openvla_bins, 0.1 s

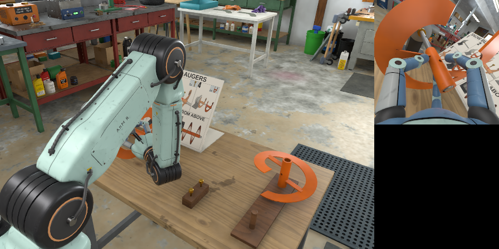R -188 28 1071, -50 -42 76, 87 -24 44, 40, tips 0 -26 145, 24 14 146, -26 15 146. Base. Camera 694, 2 -87 -49

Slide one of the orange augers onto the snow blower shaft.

121 126 132 128 138 135 80 128 127 128 128 128 128 128 128 128 128 128 128
